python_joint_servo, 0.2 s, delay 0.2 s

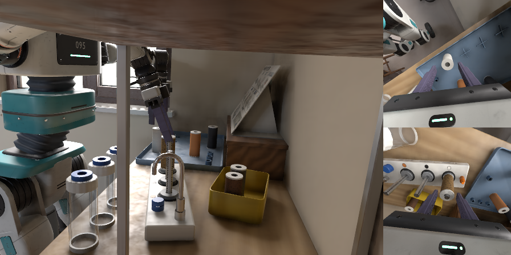R joints 109 11 -110 110 79 -66 88, 440 26 154, 36 10 -93, -25 97 0, 60. L joints 101 84 -102 138 -90 88 -144, 292 316 143, 0 -1 -100, 30 95 -1, 70. Torso joints 382. Base. Camera 707 -806 381, -23 95 -21, 97 24 5
right.servo_j([1.900, 0.188, -1.927, 1.917, 1.381, -1.149, 1.537])
right.gripper.move(0.060)
left.servo_j([1.755, 1.473, -1.781, 2.416, -1.575, 1.536, -2.505])
left.gripper.move(0.070)
torso.move(0.382)
base.move(0.000, 0.000, 0.000)

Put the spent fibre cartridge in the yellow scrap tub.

right.servo_j([1.872, 0.186, -1.949, 1.918, 1.342, -1.135, 1.554])
